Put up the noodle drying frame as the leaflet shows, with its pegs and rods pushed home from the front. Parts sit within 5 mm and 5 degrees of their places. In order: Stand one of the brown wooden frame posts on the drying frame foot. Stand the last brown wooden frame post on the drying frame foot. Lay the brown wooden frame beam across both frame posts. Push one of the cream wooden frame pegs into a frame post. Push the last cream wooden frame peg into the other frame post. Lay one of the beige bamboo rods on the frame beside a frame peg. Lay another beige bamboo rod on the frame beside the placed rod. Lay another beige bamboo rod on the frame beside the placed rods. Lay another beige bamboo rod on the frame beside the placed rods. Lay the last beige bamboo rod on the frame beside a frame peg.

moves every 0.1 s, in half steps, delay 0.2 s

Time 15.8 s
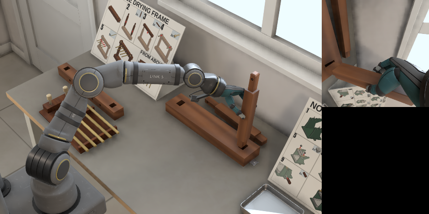C541 R565769548553564444574498568028t510516604i518556606m503558606e445732542

Rt503522494m501491497
hold
hold
hold
Rt502521495i500488496
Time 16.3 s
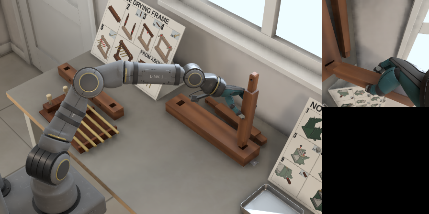C541 R565769548553564444574498568028t511516604i518556606m504557606e445732542

hold
hold
Rt502521495
hold
hold
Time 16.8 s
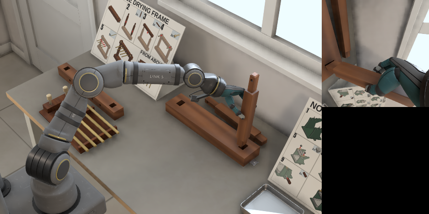C541 R565769548553564444574498568028t512516604i519556605m504557606e445732542

hold
R500500500
R502502500500502500500
R502502500498502498500t503521495m499492497
R500502500499504496500
R500504500499504494500
R500504500499504494500
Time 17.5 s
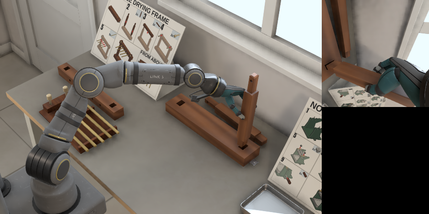C541 R565769548553563443574498567028t513515604i519556605m503557605e445732543

hold
R500502498
R500502498500502498500
hold
hold
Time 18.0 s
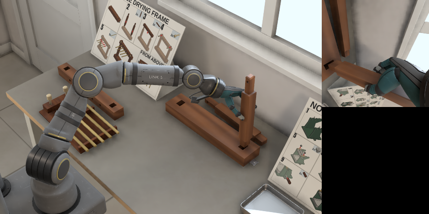C541 R565770548553561442576496565028t513515604i519556605m503557605e445734545

hold
R500500500497494508500
R500500500493488515500
R500504500
R500506500494492509500
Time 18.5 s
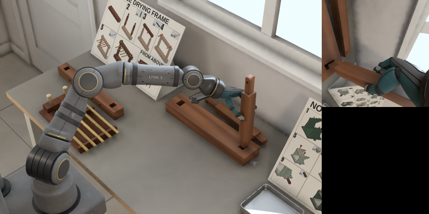C541 R565770549553562442574499567028t514515604i519556605m503557605e445733544

R500512500
R502514500
hold
hold
hold
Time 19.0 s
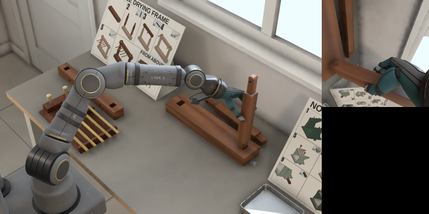C541 R565772549553562443572503569028t513516604i518556605m503557605e447733542

R500500498502502500500
R498494498
R498492498502504498500
R500494498503504496500
R500500500
R500506500
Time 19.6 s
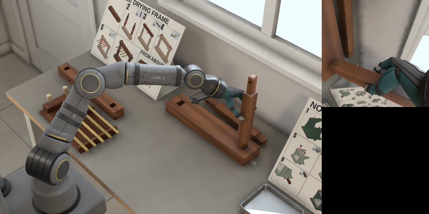C541 R565771548552563442573502568028t514515604i518556605m503557605e446733543

R500510500500502498500
R500512500
hold
hold
R500500498
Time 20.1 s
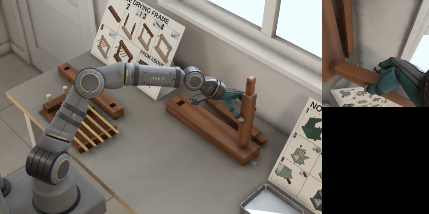C541 R565773549553562442574500567028t514515604i518556605m503557605e446734544

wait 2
R502502498
R502504498502498500500
R502508498
R500512498
R500514498t500521495i498488497m501492497
